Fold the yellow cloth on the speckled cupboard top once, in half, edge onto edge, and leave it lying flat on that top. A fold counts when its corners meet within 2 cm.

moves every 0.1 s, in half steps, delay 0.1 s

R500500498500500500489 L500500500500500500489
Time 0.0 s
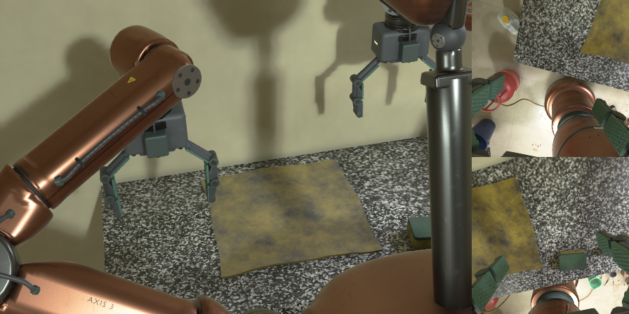C534 R571673547500600500598500519138e642623495 L464667468500600500598500519138e416635400

R495504487 L507506506
R489512467500500500470 L519514517500500500470
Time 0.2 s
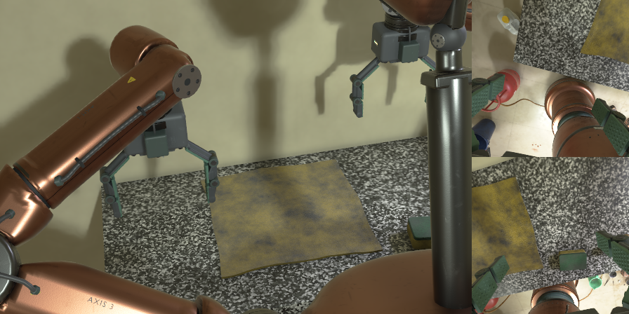C534 R571674547500600500598500519134e643623495 L464667468500600500598500519133e416635400

R479524440 L532528530e505494534
R471534420500500500460 L544542543500500500462e508492547
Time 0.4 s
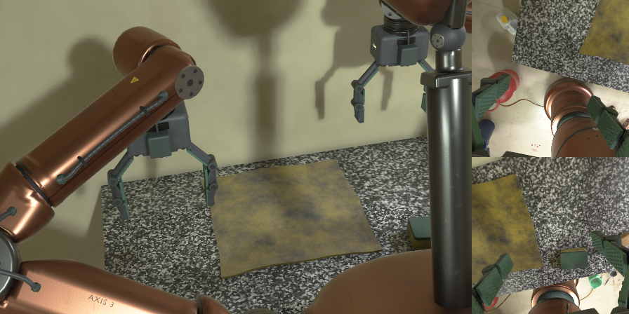C534 R569675543500600500598500519118e644623495 L466669470500600500598500519117e417634403

R466544404 L550556550
R463552400500500500460 L554564553500500500460
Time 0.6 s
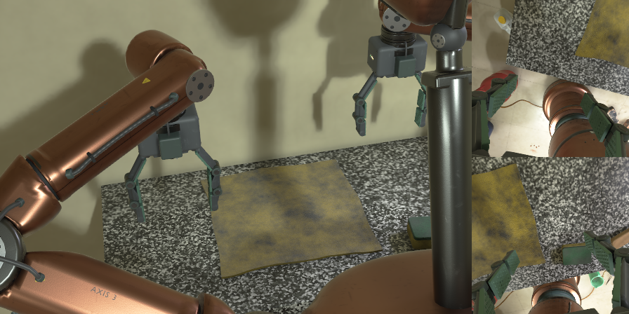C534 R567678537500600500598500519105e645623494 L469672473500600500598500519103e417634405

R465560400500500500464e510494492 L554570551502500500466
R468564405498500502460e503494495 L552576551502500500460
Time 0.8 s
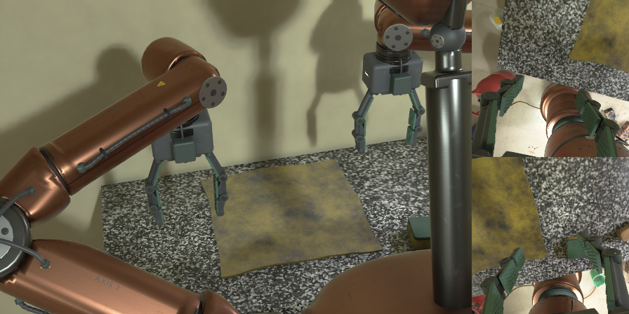C534 R564682529500600501598499519087e646623493 L473677478500600499598501519085e418632410

R469572409498500502460 L549584548502500498460
R468576413498500502463 L545592545502500498465
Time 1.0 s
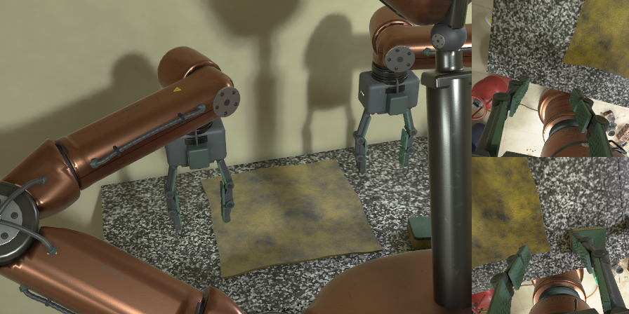C534 R561689519500600501598500519064e646622493 L478686483499600499598501519062e421631417

R472580422 L540596542
R476578433 L535594535
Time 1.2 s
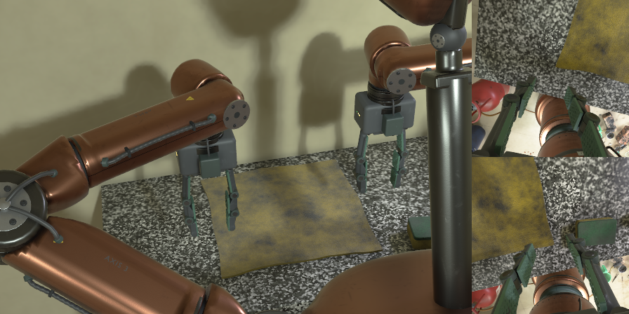C534 R559694514500600501598500519050e646622493 L481692486499600499598501519049e421631419

R481570447 L529584527
R486560460 L522570521
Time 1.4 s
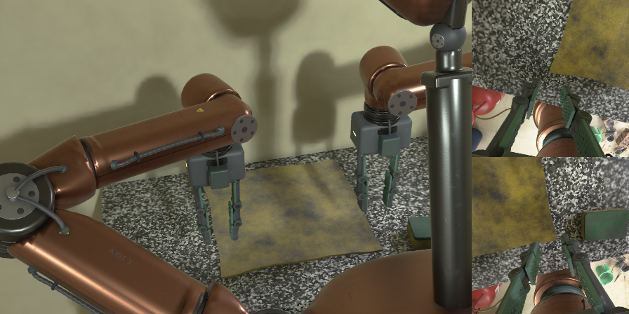C534 R557701509500600501598500519036e645623494 L484699489499600500598501519036e422632424

R492540474 L513548513
R497522487 L507526506
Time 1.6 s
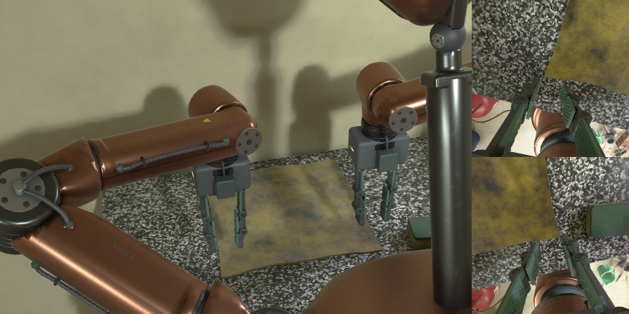C534 R555707505500600500598500519036e643625496 L486706491500600500598500519036e423633428

L502510500
hold
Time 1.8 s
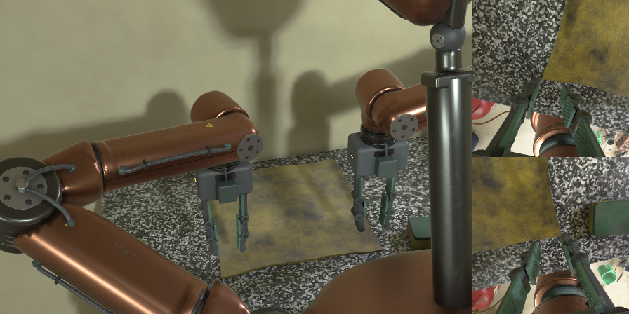C534 R555708504500600500598500519036e643625496 L486708491500600500598500519036e423633428

hold
R500526498e495504505 L500528498e501504504
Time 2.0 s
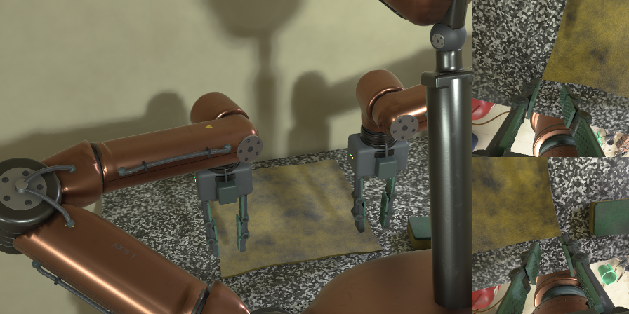C534 R555708504500600500598500519036e643625496 L486708491500600500598500519036e423633428

R502554498e493514511 L500554498e498512510
R503574497 L501574496e497516514
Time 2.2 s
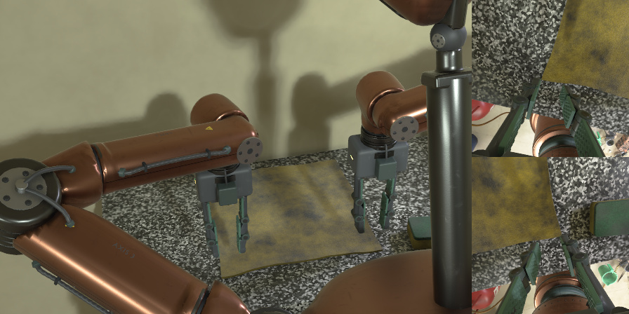C534 R555711504500600500598500519036e643626497 L486711491500600500598500519036e423634429

R502574498 L500572498e497518514
R502560498 L500560498
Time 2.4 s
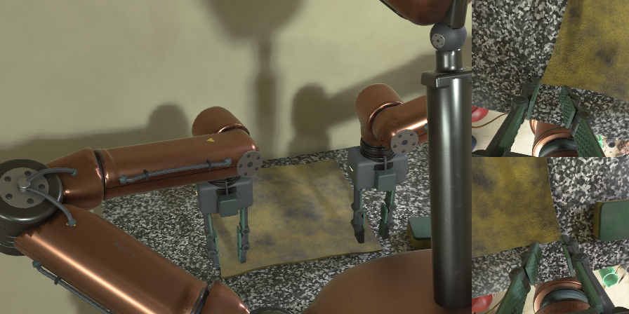C534 R555718504500600500598500519036e642628498 L486718491500600500598500519036e422636430

R502546498 L500546498
R502528498 L500528498
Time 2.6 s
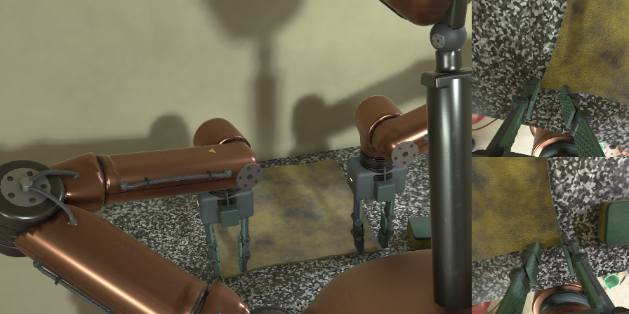C534 R555721504500600500598500519036e641629499 L486721491500600500598500519036e422636431

R500514498
L500506498
